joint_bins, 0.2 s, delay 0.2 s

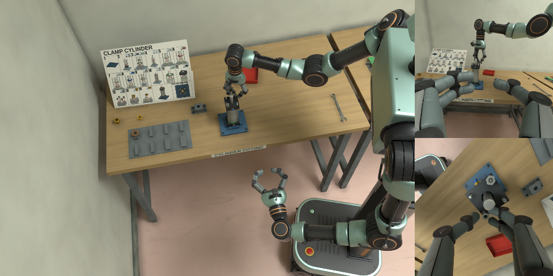R joints 36 5 64 4 -100 13, 602 -279 1045, 0 0 -100, 97 -26 0, 14, tips 0 -16 145, 12 15 147, -12 15 146. L joints -11 11 84 114 -73 -20, 422 94 1080, 37 -92 11, -93 -37 0, 29, tips 0 24 129, 12 -23 131, -12 -23 131. Torso joints 943. Base. Camera 395 754 2317, 19 -52 -84, -97 -21 -9

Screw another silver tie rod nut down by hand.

128 128 128 128 128 128 13 128 131 128 128 124 128 128 125 128 128 128 128 128 128 128 59 128 128 128 128 128 128 128 128 128 128 128 128 128
